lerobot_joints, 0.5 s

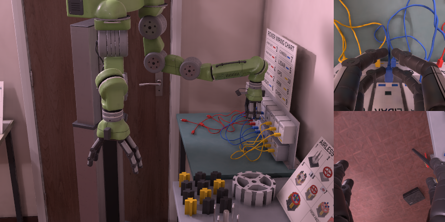R joints 63 5 87 24 111 158 44, 297 -618 297, 0 0 -100, 100 7 0, 126, tips 18 -74 147, 18 74 147, -18 74 147, -18 -74 147. L joints 8 6 64 33 47 -131 -25, 564 266 158, -2 1 -100, -43 90 2, 4, tips 19 10 146, 18 -10 147, -18 -13 147, -18 13 147. Torso joints 824. Base. Camera 847 -1629 918, -33 87 -37, 93 36 1
{"right_j1.pos": 63.0, "right_j2.pos": 5.3, "right_j3.pos": 87.3, "right_j4.pos": 23.8, "right_j5.pos": 111.1, "right_j6.pos": 158.2, "right_j7.pos": 44.1, "right_grip.pos": 100, "right_thumb_x.pos": 18.4, "right_thumb_y.pos": -73.8, "right_thumb_z.pos": 146.7, "right_index_x.pos": 18.4, "right_index_y.pos": 73.7, "right_index_z.pos": 146.7, "right_middle_x.pos": -18.4, "right_middle_y.pos": 73.7, "right_middle_z.pos": 146.7, "right_ring_x.pos": -18.4, "right_ring_y.pos": -73.7, "right_ring_z.pos": 146.7, "left_j1.pos": 7.8, "left_j2.pos": 5.5, "left_j3.pos": 63.9, "left_j4.pos": 33.4, "left_j5.pos": 47.0, "left_j6.pos": -131.1, "left_j7.pos": -24.6, "left_grip.pos": 3, "left_thumb_x.pos": 18.6, "left_thumb_y.pos": 10.2, "left_thumb_z.pos": 146.3, "left_index_x.pos": 18.4, "left_index_y.pos": -9.8, "left_index_z.pos": 146.6, "left_middle_x.pos": -18.4, "left_middle_y.pos": -12.6, "left_middle_z.pos": 146.9, "left_ring_x.pos": -18.4, "left_ring_y.pos": 12.6, "left_ring_z.pos": 146.9, "t1.pos": 823.5, "forward.pos": 0.0, "left.pos": 0.0, "turn_left.pos": 0.0}

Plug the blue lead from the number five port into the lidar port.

{"right_j1.pos": 62.9, "right_j2.pos": 5.4, "right_j3.pos": 87.3, "right_j4.pos": 23.8, "right_j5.pos": 111.1, "right_j6.pos": 158.2, "right_j7.pos": 44.1, "right_grip.pos": 100, "right_thumb_x.pos": 18.4, "right_thumb_y.pos": -73.8, "right_thumb_z.pos": 146.7, "right_index_x.pos": 18.4, "right_index_y.pos": 73.6, "right_index_z.pos": 146.7, "right_middle_x.pos": -18.4, "right_middle_y.pos": 73.6, "right_middle_z.pos": 146.7, "right_ring_x.pos": -18.4, "right_ring_y.pos": -73.6, "right_ring_z.pos": 146.7, "left_j1.pos": 8.3, "left_j2.pos": 9.9, "left_j3.pos": 61.4, "left_j4.pos": 30.5, "left_j5.pos": 47.5, "left_j6.pos": -131.1, "left_j7.pos": -25.1, "left_grip.pos": 3, "left_thumb_x.pos": 18.6, "left_thumb_y.pos": 10.4, "left_thumb_z.pos": 146.3, "left_index_x.pos": 18.4, "left_index_y.pos": -10.0, "left_index_z.pos": 146.7, "left_middle_x.pos": -18.4, "left_middle_y.pos": 23.3, "left_middle_z.pos": 124.2, "left_ring_x.pos": -18.4, "left_ring_y.pos": -23.2, "left_ring_z.pos": 124.2, "t1.pos": 823.5, "forward.pos": 0.0, "left.pos": 0.0, "turn_left.pos": 0.0}
